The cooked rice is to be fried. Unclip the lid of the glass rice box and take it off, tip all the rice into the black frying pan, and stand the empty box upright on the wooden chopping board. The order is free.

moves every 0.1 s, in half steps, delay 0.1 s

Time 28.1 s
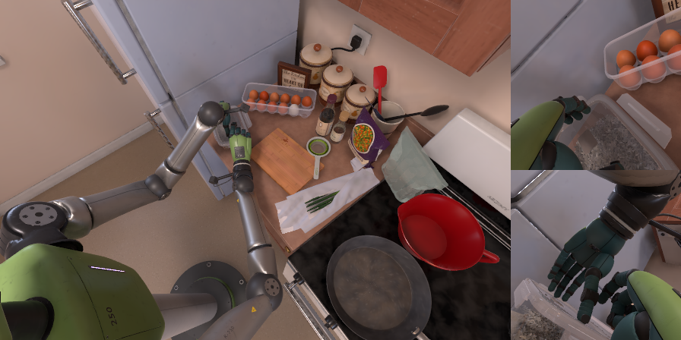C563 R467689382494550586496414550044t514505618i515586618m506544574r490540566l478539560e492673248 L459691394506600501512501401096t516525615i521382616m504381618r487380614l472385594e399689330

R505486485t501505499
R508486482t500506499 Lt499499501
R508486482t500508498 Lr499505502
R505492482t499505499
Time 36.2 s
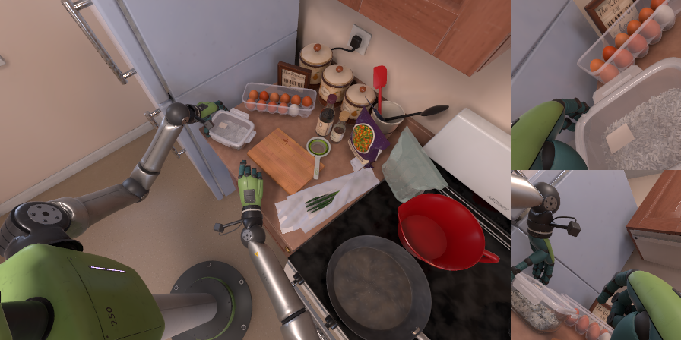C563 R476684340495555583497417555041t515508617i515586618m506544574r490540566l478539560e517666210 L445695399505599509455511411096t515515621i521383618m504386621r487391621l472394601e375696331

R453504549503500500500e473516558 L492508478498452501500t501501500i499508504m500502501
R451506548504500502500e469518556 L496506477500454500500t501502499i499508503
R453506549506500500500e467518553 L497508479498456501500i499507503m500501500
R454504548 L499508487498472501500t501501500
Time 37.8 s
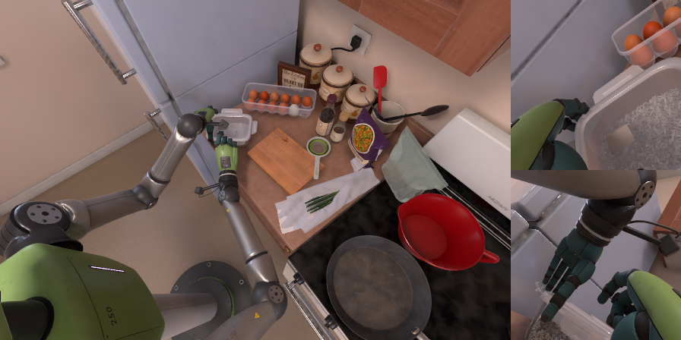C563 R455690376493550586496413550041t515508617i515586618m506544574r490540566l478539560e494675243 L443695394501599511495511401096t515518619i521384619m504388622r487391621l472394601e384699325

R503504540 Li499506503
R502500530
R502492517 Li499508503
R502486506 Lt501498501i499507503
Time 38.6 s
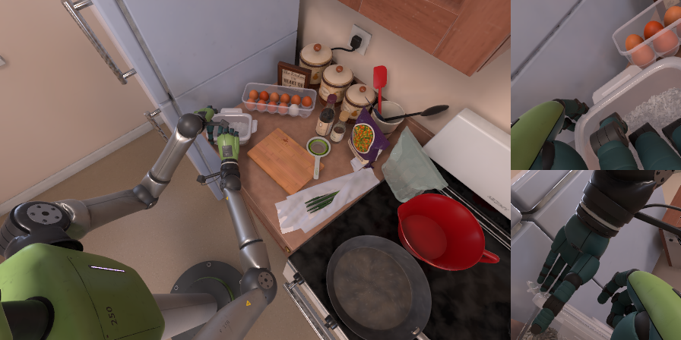C563 R456689384493550586496413550044t515505618i515586618m506544574r490540566l478539560e488673251 L443695394501599511495511401096t515519619i520383618m504388622r487391621l472394601e384699325

R500488482t499506499 Li500506503m501500500
R499488480t499507498
R500492482 Lt501500500i500505502
R499492480
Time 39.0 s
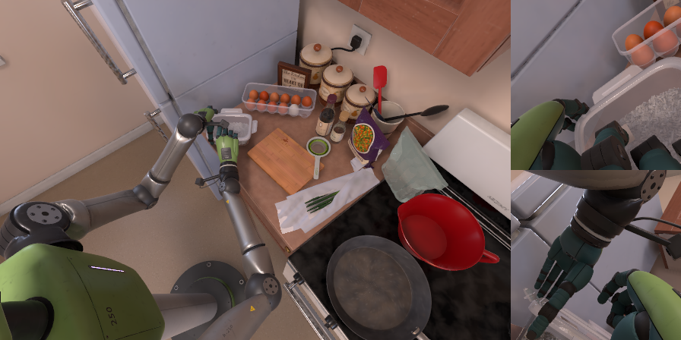C563 R456686380494550587496413549040t515510617i515586618m506544574r490540566l478539560e491674248 L443695394501599511495511401096t515519619i521383619m504387622r487391621l472394601e384699325

R499488472 Lm500500499
R498490464t500501499 Lt500499500i500506502
R499498474t500498500 Lt499496501i500508503m500501500
Rt500497501 Lt499493502i500509504m500502501
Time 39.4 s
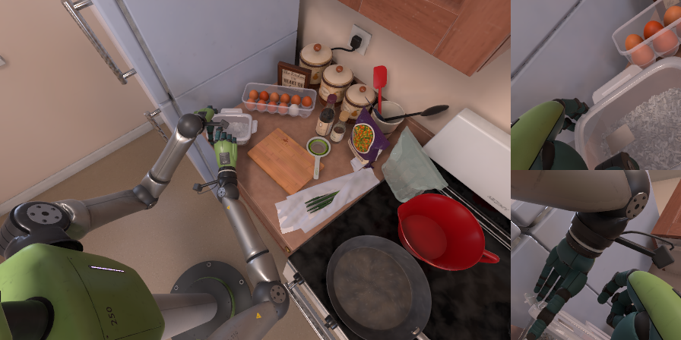C563 R455684373494550587496413550038t515511616i515586618m506544574r490540566l478539560e496673244 L443695394501599511495511401096t515519619i521384618m504387621r487391621l472394601e384699325

Lt499488504i500512505m500504501
Lt499484504i500515505m500505501
Lt499488503
Lt499492502i500512505m500504501
R500500503 Lt499496501i500510505m500503501
Lt499498501
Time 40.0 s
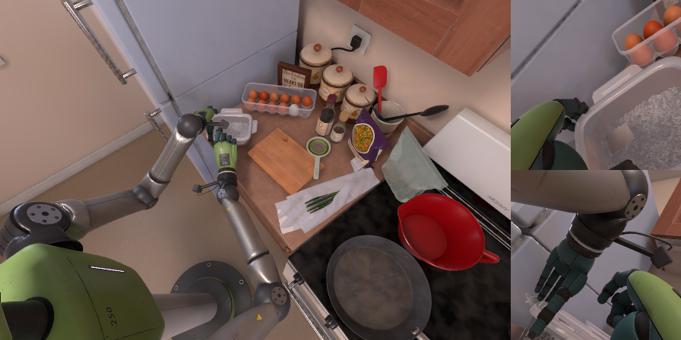C563 R455684373493550586496413550041t515508617i515586618m506544574r490540566l478539560e496674243 L443695393501599510495510401096t515514620i521383618m504388622r487391621l472394601e384699325

Lt499500500i500510504m500502500
Lt500501500i500509504
Lt500501499i500508503m500501500
Lt501501499i500507503
R501504502e501496504 Li500503501
R501512504 Lt500499501i500499500
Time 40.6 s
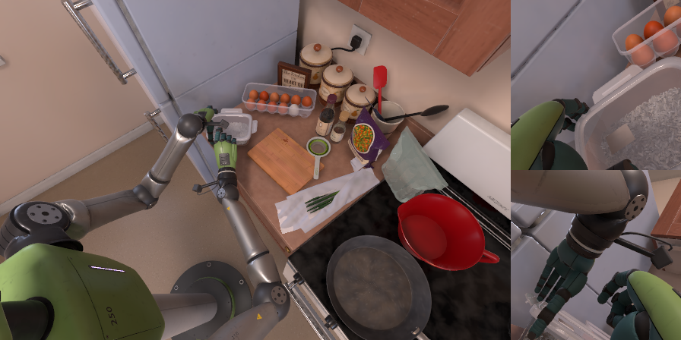C563 R455684373493550586496413550041t515508617i515586618m506544574r490540566l478539560e496673243 L443695394501599511495511401096t515518619i521384618m504388621r487391621l472394601e384699325

R500516506 Lt499500500i500498499m500499499r500499499l500499499
R500518506 Lt500501500i500498499m500498499r500498499l500498499
R501514504 Lt500502499i500499499m500497498r500497498l500497498
Lt499503499i500498498m500497498r500496498l500497498
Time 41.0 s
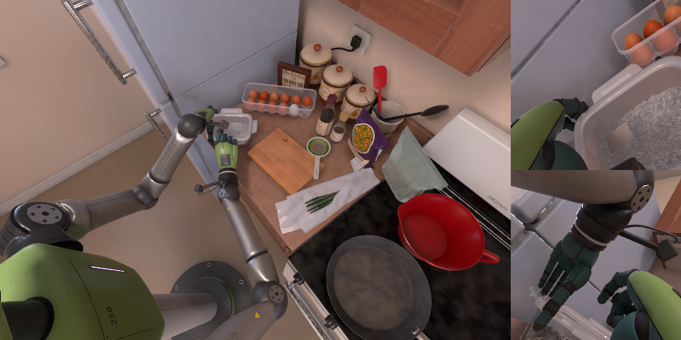C563 R455688374493550586496413550041t515508617i515586618m506544574r490540566l478539560e495675244 L443695393501599510495510401096t514519619i521381617m504386621r487390620l472393600e384699325

R498502501 L497502503498500491500t506510495i500494494m500491494r500492494l500490492
L493502504493502471500t501514489i500492493m500489492r501489492l499490492
L488500505490504458500t503512488i500494495l499491492
L486498505490504455500t497505491i500498498r500490493l499494494
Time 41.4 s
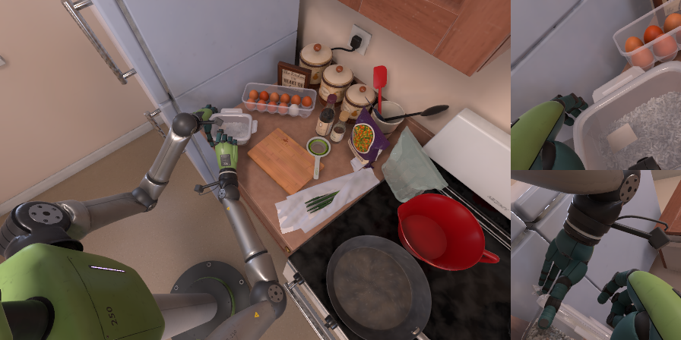C563 R455688375493550586496413550041t515508617i515586618m506544574r490540566l478539560e494675244 L443696394514599506495507400096t518532611i521374611m504376614r487381614l471383592e383700323

L487500506490504453500t496500496l499496495
L487502506490502453500t496500497
L491510505492502454500t499500500i500503502m500501501r500504503l501502502e474520467
L500522503495502451500t502499502i500504503m500502501r500506505l501503503e456522464
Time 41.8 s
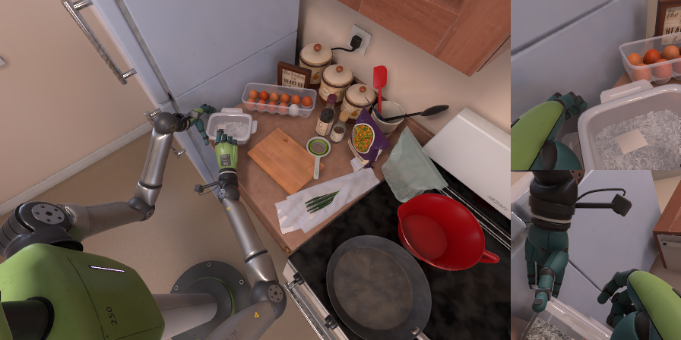C563 R455688374493550586496413550041t515508617i515586618m506544574r490540566l478539560e494675244 L441695395547588498494501400096t512532608i521374610m504374612r487373608l471380590e379705316

R500500500 L507528502498500449500i500504502e440520462
L510530499498500449500i500502501r500503502l500501501e442518461
L507526499498500462500t502498503i500501501m500501501e464514465
L503512500500498482500t501497502i500501501m500501501r500501501
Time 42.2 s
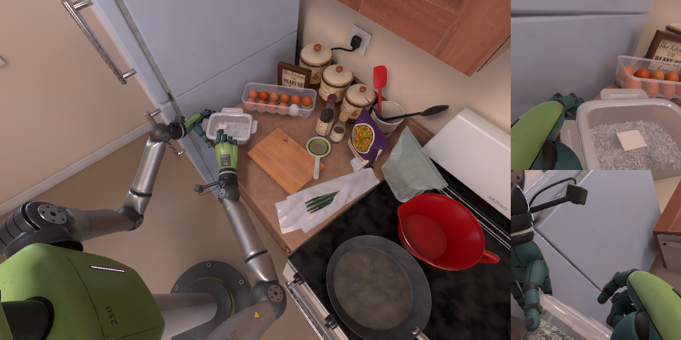C563 R455688374493550586496413550041t515508617i515586618m506544574r490540566l478539560e494675244 L444701395576565495493500400096t514532609i521378613m504375613r487379613l472384593e368709309

Lt501496503i500503502m500502501r500501501l500501500
Lt500498502i500503502m500504503r500505503l500505504
Lt500494506i500508506m500509507r500510506l500510508
Lt500492506i500509507m500510508r500512507l500511508
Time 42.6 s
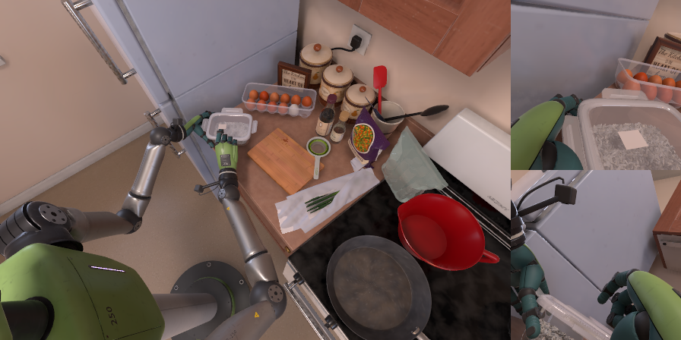C563 R455688374493550586496413550041t515508617i515586618m506544574r490540566l478539560e494675244 L444701395579562495494500400096t515528613i521381615m504378615r487382615l473389597e367710306

Lt500492505i500510507m500511508r500511505l500511507
Lt500493504i500512507m500512506r500512503l500509505
Lt500492505i500513505m500513504r500511501l500503502
Lt500492504i501513503m500512501r500506500l500502501
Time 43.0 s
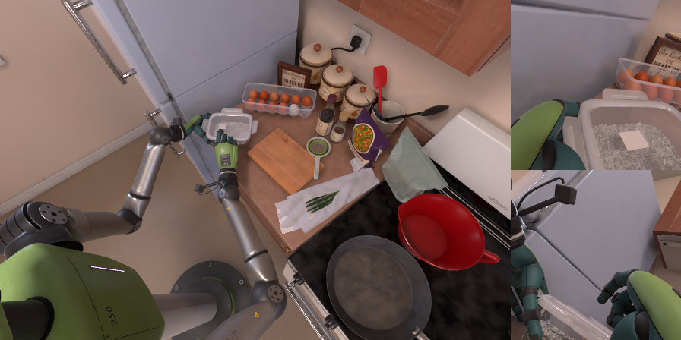C563 R455688375493550586496413550041t515508617i515586618m506544574r490540566l478539560e494675244 L444701395579562496494500400096t515519620i520392623m504392624r487397622l472402605e367710306

Lt500493503i501499500m500501500r500501500l500498499
Lt501486503i500503501m500501501r500497500
Lt501473504i500510503m500504501
Lt502466503i499521504m500509501
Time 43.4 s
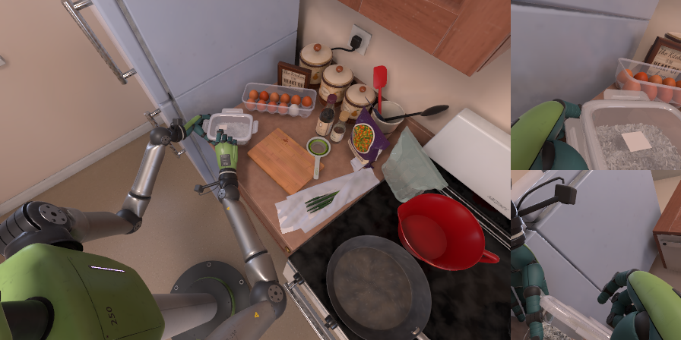C563 R455688374493550586496413550041t515508617i515586618m506544574r490540566l478539560e494675244 L444701395579562495494500400096t515511623i521394624m504398626r487400622l472400605e367710306

Lt501471502i500521504
Lt501464503i500528504m500514499r500504500l500503501
Lt502462503i500528503m500516499r500509500l500507503
Lm500515499
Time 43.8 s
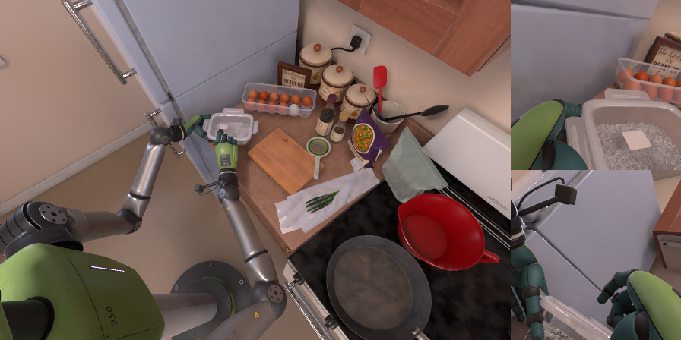C563 R455688374493550586496413550041t515508617i515586618m506544574r490540566l478539560e494675244 L444701395579562495494500400091t515507624i521398625m504403626r488401622l473402606e367710306

Li499528502m501509500l499502501
Lt502461502i499527502l498497499
hold
hold
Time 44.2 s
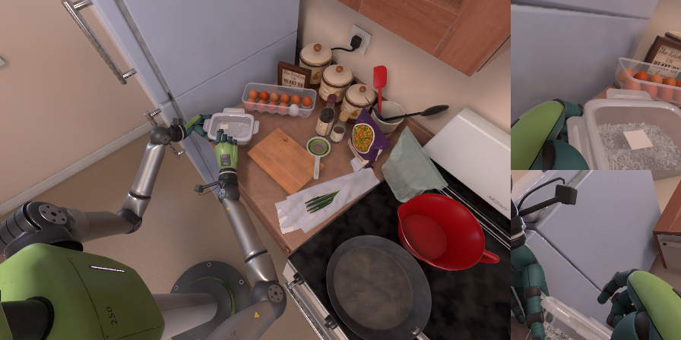C563 R455688374493550586496413550041t515508617i515586618m506544574r490540566l478539560e494675244 L444701395578562495494500400090t515507624i520399625m504406626r488408622l474406608e367710306

Lt501463502l498500500
hold
hold
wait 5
R500498516 Lt501464502l497499500
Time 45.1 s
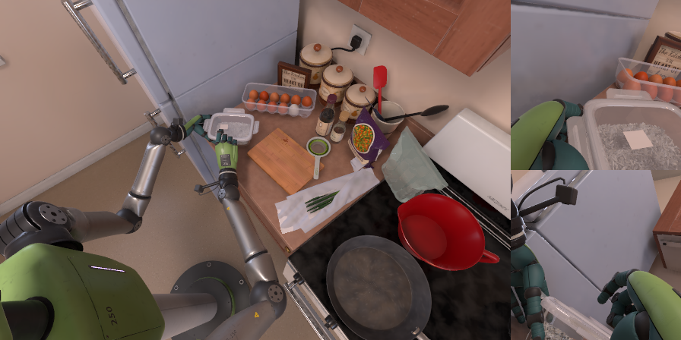C563 R455688374493550586496413550041t515508617i515586618m506544574r490540566l478539560e494675244 L444701395578562495494500400090t515507624i520399625m504406626r488408622l473406608e367710306

R502498530
R502496533
R502494527
R502486517
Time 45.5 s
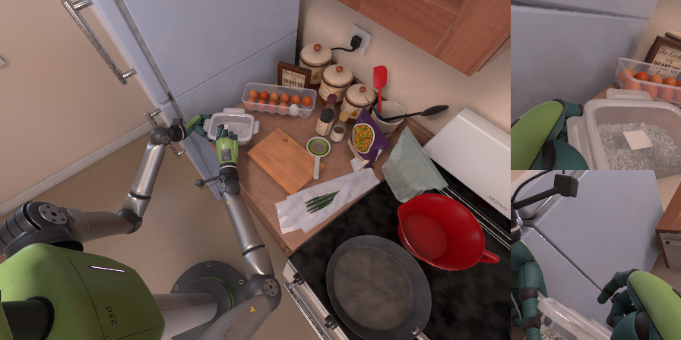C563 R456687380493550586496413550041t515508617i515586618m506544574r490540566l478539560e491674248 L444701395578562495494500400090t515507624i520399625m504406626r488408622l473406607e367710306

R500478506
R501476502 Lt502465502m502509500
R500474500
R500476500e514480504
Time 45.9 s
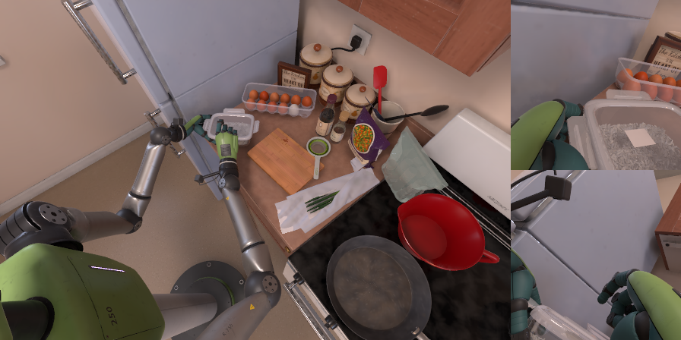C563 R456683382493550586496413550042t515507617i515586618m506544574r490540566l478539560e491672249 L444701395578562495494500400090t515507624i520399625m504406626r488408622l473406607e367710306

R502480499
R500488500
Lt501466502l496500500
hold
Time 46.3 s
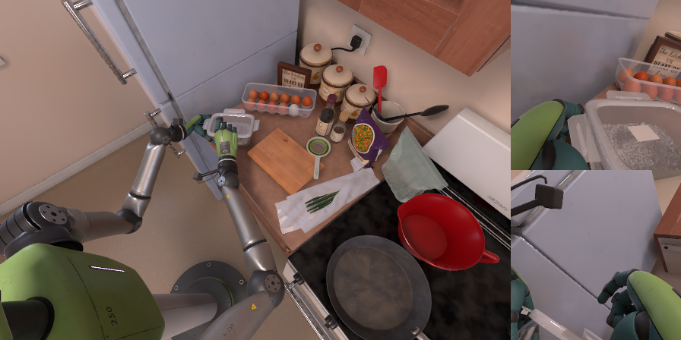C563 R456679382493550586496413550042t515508617i515586618m506544574r490540566l478539560e493669250 L444701395578562495494500400090t515507624i521399625m504406626r488408622l473406607e367710306

Rt500501500
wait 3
Lt502467502i499527502
R500498500
hold
hold
